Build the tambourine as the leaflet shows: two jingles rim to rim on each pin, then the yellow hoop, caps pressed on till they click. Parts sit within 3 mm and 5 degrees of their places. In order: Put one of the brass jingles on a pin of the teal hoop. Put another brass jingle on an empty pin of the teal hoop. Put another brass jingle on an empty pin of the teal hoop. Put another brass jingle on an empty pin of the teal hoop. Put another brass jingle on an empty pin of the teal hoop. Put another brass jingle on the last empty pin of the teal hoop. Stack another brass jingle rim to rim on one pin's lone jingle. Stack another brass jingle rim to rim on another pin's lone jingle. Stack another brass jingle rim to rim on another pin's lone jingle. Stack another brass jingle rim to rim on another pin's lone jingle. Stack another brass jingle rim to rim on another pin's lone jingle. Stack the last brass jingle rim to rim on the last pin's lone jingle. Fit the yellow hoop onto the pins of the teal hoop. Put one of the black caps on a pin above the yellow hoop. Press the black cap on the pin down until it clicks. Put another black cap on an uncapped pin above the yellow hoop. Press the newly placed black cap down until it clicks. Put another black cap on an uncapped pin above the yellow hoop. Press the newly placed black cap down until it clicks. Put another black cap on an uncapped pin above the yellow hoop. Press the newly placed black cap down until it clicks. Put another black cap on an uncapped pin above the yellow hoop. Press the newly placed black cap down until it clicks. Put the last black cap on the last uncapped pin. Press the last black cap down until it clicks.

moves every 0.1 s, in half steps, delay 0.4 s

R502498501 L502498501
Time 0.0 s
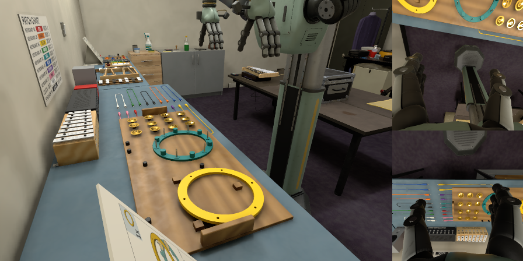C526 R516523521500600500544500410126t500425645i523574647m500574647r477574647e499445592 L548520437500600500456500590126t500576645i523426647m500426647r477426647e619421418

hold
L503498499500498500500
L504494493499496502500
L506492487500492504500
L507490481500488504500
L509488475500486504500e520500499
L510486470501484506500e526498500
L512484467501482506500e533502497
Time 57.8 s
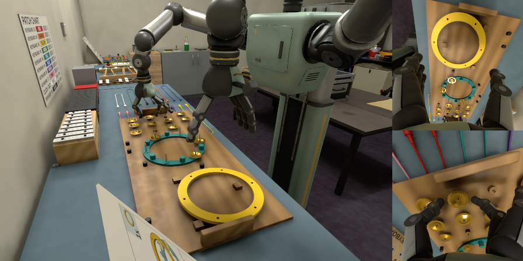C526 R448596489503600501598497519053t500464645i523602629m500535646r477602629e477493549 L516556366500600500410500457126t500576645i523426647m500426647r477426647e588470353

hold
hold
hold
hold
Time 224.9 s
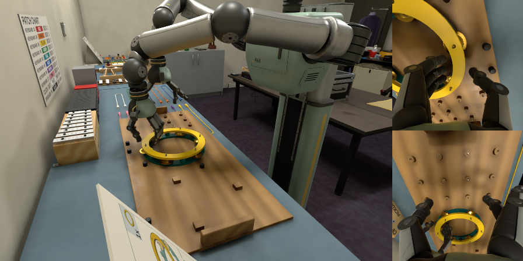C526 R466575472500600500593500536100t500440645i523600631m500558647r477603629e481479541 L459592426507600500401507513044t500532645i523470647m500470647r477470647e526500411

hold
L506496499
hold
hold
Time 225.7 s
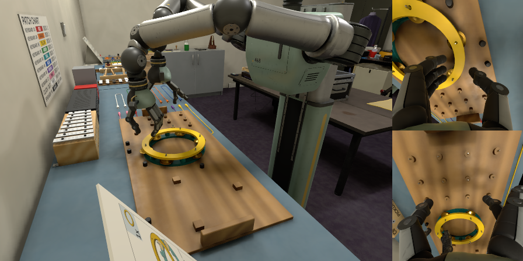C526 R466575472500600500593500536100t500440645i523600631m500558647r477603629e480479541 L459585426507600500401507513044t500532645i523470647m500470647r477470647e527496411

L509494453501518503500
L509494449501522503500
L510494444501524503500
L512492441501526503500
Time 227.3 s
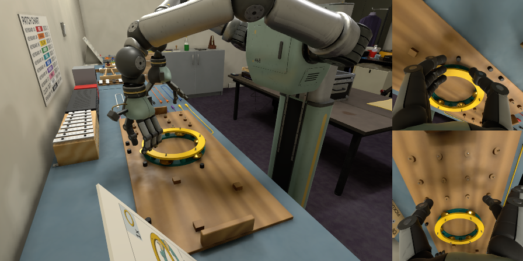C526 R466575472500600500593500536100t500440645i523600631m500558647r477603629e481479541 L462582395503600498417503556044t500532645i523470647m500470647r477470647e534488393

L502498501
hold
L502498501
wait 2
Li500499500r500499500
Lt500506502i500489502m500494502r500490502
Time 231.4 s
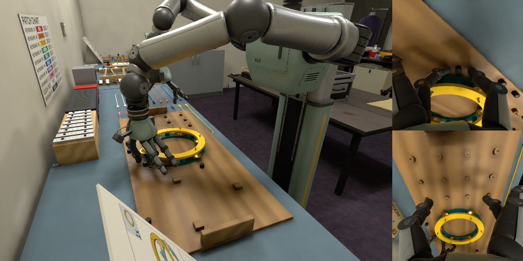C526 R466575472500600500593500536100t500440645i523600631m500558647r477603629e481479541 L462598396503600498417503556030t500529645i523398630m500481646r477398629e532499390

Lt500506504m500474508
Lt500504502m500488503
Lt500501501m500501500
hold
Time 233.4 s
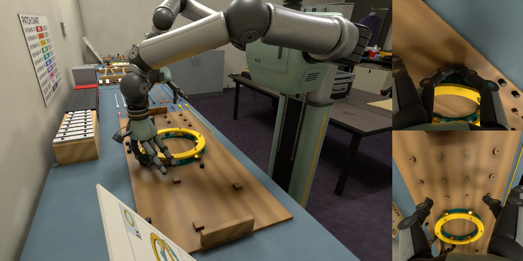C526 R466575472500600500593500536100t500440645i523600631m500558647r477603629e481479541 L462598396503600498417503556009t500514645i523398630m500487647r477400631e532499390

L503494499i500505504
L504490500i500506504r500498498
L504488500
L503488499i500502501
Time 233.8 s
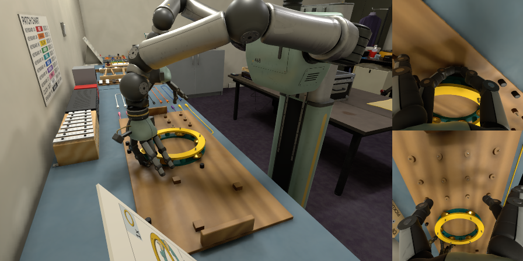C526 R466575472500600500593500536100t500440645i523600631m500558647r477603629e481479541 L462598396503600498417503556008t500514645i523408638m500488646r477412641e532499390

L504490500
L504492500i500501500
Li500502501
Li500503502
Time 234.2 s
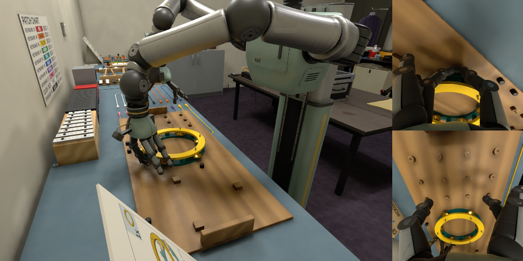C526 R466575472500600500593500536100t500440645i523600631m500558647r477603629e481479541 L462596396503600498417503556008t500514645i523414642m500488647r477416643e532498390

Li500504502
hold
Li500501500
Li500501500
Li500502501
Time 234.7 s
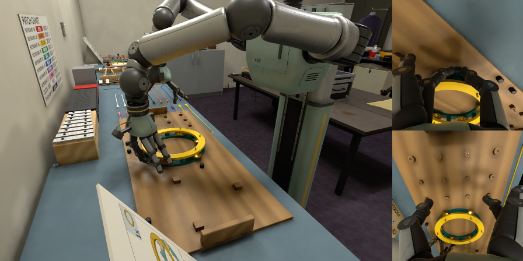C526 R466575472500600500593500536100t500440645i523600631m500558647r477603629e481479541 L462595396503600498417503556008t500514645i523416643m500488647r477416643e532497390

hold
L503496499i500503501
L504492498
L505484496
L505474496
L509468494
L518466490
L531470485
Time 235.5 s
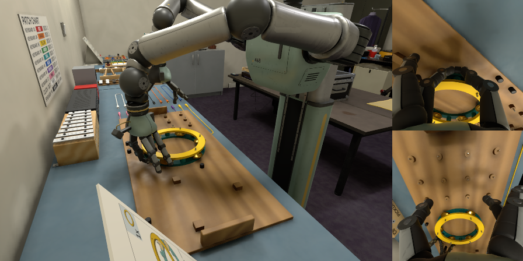C526 R466575472500600500593500536100t500440645i523600631m500558647r477603629e481479541 L462594396503600498417503556008t500514645i523422645m500488647r477416643e532497390

L545480479
L556488476
L564490475
L567492474
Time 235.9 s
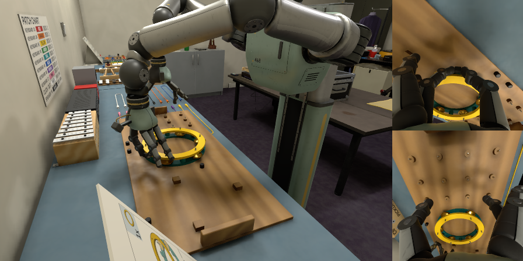C526 R466575472500600500593500536100t500440645i523600631m500558647r477603629e481479541 L464588394502600498417503556008t500514645i523422645m500488647r477416643e534492388

L568496472
L571498474
L576500482
L580502490
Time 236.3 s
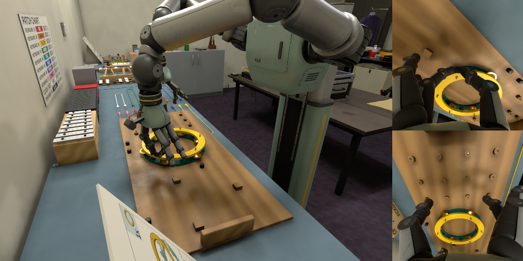C526 R466575472500600500593500536100t500440645i523600631m500558647r477603629e481479541 L475585389502600498417503556008t500514645i523422645m500488647r477416643e543487377

L580502497
L582504503
L581506504
L575506505
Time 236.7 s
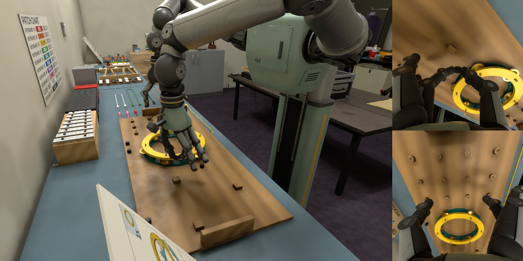C526 R466575472500600500593500536100t500440645i523600631m500558647r477603629e481479541 L490585384502600498417503556008t500514645i523422645m500488647r477416643e555485364

L569504507e540498478
L565506506e536498481
L559510505
L547522504
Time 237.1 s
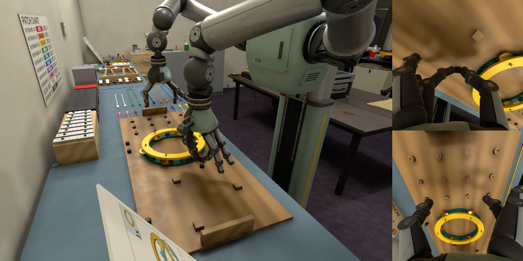C526 R466575472500600500593500536100t500440645i523600631m500558647r477603629e480479541 L507586384502600498417503556008t500514645i523422645m500488647r477416643e567484355

L531532503
L515534503
L504532500
L503524499
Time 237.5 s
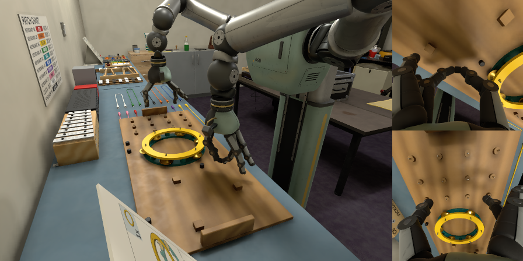C526 R466575472500600500593500536100t500440645i523600631m500558647r477603629e480479541 L521588385502600498417503556008t500514645i523422645m500488647r477416643e576485350

L502514501
L502508501
hold
hold
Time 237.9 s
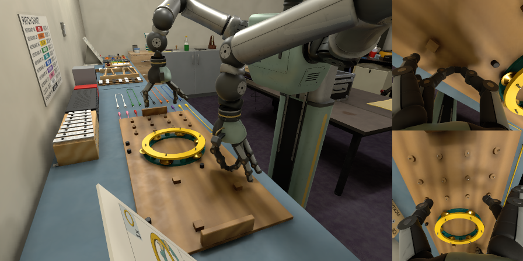C526 R466575472500600500593500536100t500440645i523600631m500558647r477603629e480479541 L525595385503600498417503556008t500514645i523422645m500488647r477416643e576489348

hold
hold
hold
hold
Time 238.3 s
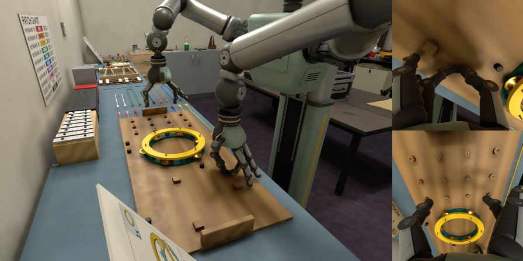C526 R466575472500600500593500536100t500440645i523600631m500558647r477603629e480479541 L525598385503600498417503556008t500514645i523422645m500488647r477416643e575490348

hold
hold
L501498503
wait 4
L502500501t500493497m500509497
hold
hold
hold
Lt500497499m500505498r500497499
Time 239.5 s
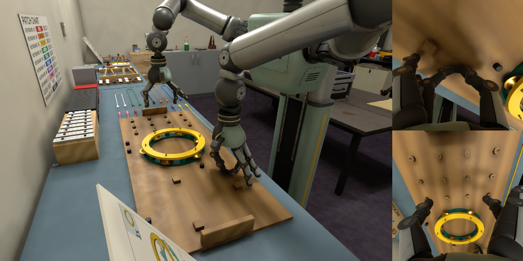C526 R466575472500600500593500536100t500440645i523600631m500558647r477603629e480479541 L525598385503600498417503556008t500514645i523422645m500488647r477416643e575490348

Lt500501500m500501500r500499500
Lm500499500
Lt500501500r500502501
Lt500501500m500499500r500501500
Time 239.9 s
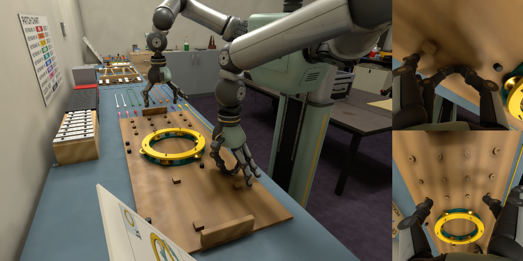C526 R466575472500600500593500536100t500440645i523600631m500558647r477603629e480479541 L525598385503600498417503556008t500513645i523422645m500487647r477416643e575490348

Lt500502500i500498499m500499500
Lt500506500i500494497m500495499r500497498
Lt500508500i500485492m500493499r500490494
Li500483490r500487491
Lt500505500i500484490r500488492
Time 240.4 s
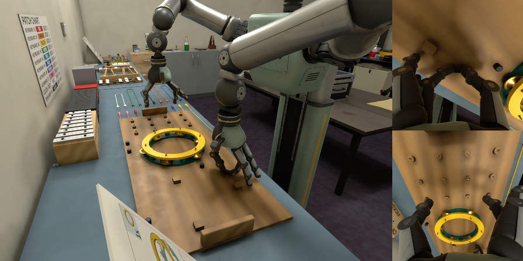C526 R466575472500600500593500536100t500440645i523600631m500558647r477603629e480479541 L525598385503600498417503556012t500515645i523422645m500485647r477417643e575490348

Li500489491
Li500493494r500495496
Li500496497
Lr500496497
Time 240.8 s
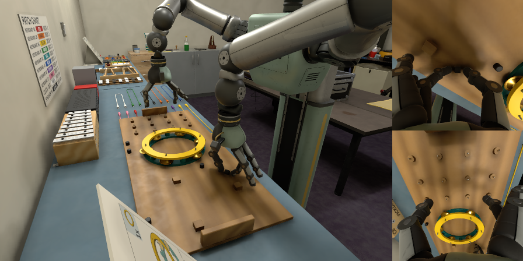C526 R466575472500600500593500536100t500440645i523600631m500558647r477603629e480479541 L525598385503600498417503556023t500521645i523410639m500480647r477408638e575490348

Lr500496497
Lr500496497
Lr500496496
hold
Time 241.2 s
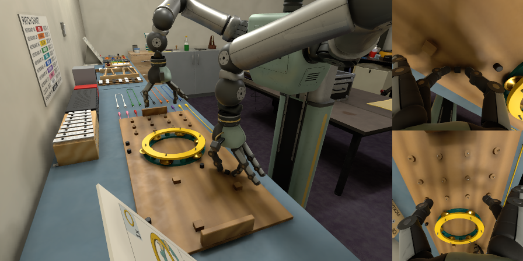C526 R466575472500600500593500536100t500440645i523600631m500558647r477603629e480479541 L525598385503600498417503556027t500523645i523402633m500478647r477404635e575490348

hold
hold
hold
hold
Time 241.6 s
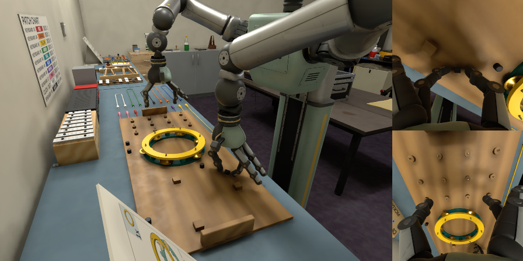C526 R466575472500600500593500536100t500440645i523600631m500558647r477603629e480479541 L525598385503600498417503556027t500524645i523398630m500478647r477400632e575490348

hold
L502496501
hold
L502496501
L502496501
L502494501
L502494501
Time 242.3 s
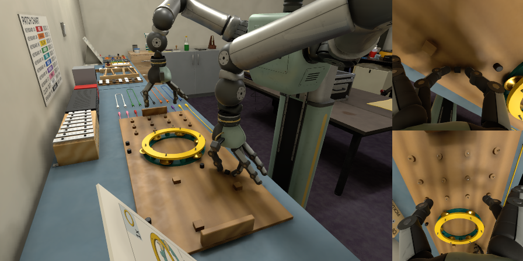C526 R466575472500600500593500536100t500440645i523600631m500558647r477603629e480479541 L525598385503600498417503556027t500524645i523398629m500478647r477398629e575490348

L502494501
L502494501
L502494501
L502494501
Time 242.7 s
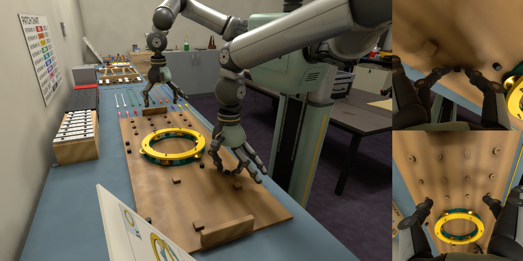C526 R466575472500600500593500536100t500440645i523600631m500558647r477603629e480479541 L525597385503600498417503556027t500524645i523398629m500478647r477398629e576490348

L502492501
L502492501500498500500
L503492499504490500500
L503492499508478503500
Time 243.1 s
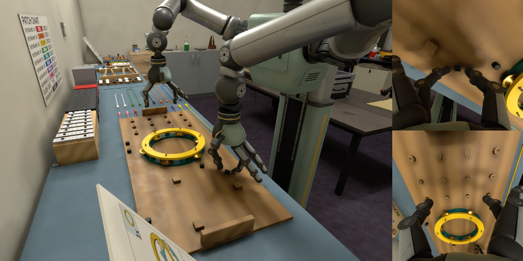C526 R466575472500600500593500536100t500440645i523600631m500558647r477603629e480479541 L525596385503600498417503556027t500524645i523398629m500478647r477398629e576489348

L503490499511470502500
L503490499512468503500e526506488
L501492498512466503500
L502492501512466503500
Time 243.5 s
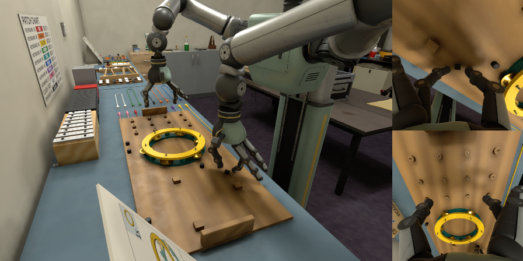C526 R466575472500600500593500536100t500440645i523600631m500558647r477603629e480479541 L525595385503600499415503553027t500524645i523398629m500478647r477398629e577489348

L502492501512464503500
L502492501512464503500
L502492501513464501500
L503492499513464501500
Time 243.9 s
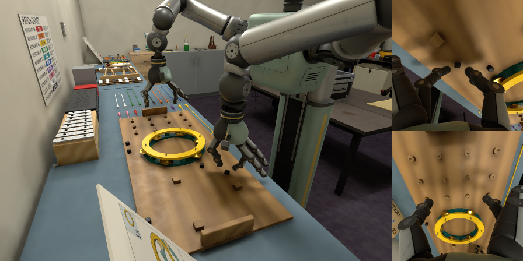C526 R466575472500600500593500536100t500440645i523600631m500558647r477603629e480479541 L525593385500600508405497532027t500524645i523398629m500478647r477398629e584491345

L504492498514464504500
L504492500514466504500
L506492499512466503500
L506494499512466503500
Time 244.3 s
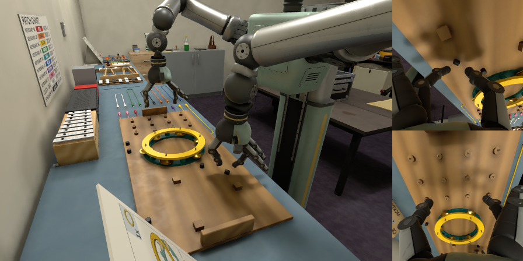C526 R466575472500600500593500536100t500440645i523600631m500558647r477603629e480479541 L525591385494598517400494505027t500524645i523398629m500478647r477398629e591494342

L507498500512466503500e537514495
L507502500512466503500
L504504500512468503500
L504504500511468502500
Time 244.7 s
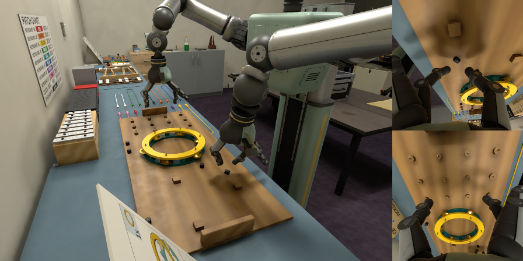C526 R466575472500600500593500536100t500440645i523600631m500558647r477603629e480479541 L525590385487596524403492478027t500524645i523398629m500478647r477398629e600498339

L503504499511468502500
L503506502511470502500
L503506502511472502500
L503504502511472502500
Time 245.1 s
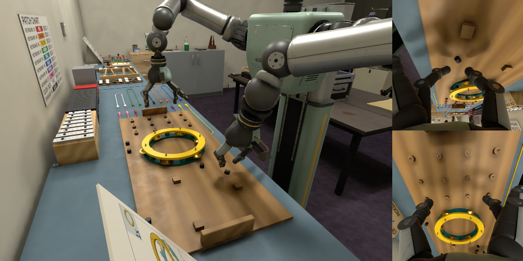C526 R466575472500600500593500536100t500440645i523600631m500558647r477603629e480479541 L526590384478593529412494453027t500524645i523398629m500478647r477398629e609502338

L502504501509474504500
L501504503508476503500
L503504502508476503500
L503502502508478503500
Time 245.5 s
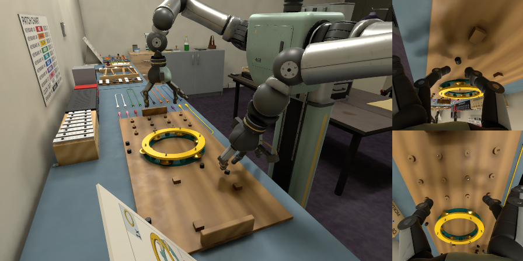C526 R466575472500600500593500536100t500440645i523600631m500558647r477603629e480479541 L526592384470591530425497434027t500524645i523398629m500478647r477398629e615506337

L502502501506484502500
L501502503504488500500
hold
L501502503
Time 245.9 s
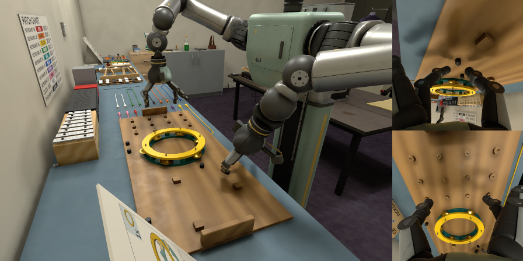C526 R466575472500600500593500536100t500440645i523600631m500558647r477603629e480479541 L526593384463588529439501420027t500524645i523398629m500478647r477398629e621510338

hold
hold
hold
L503498502
